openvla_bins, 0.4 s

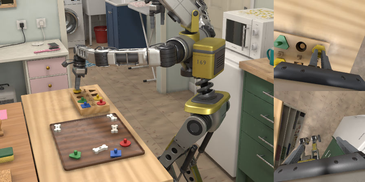R 124 -400 2279, 3 93 36, 54 -32 78, 110. L -331 -22 2104, -13 94 30, -34 -33 88, 12. Base. Camera 800, -3 -93 -36

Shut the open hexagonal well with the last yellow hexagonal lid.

128 128 128 128 128 128 255 128 137 132 128 128 129 0 128 128 128
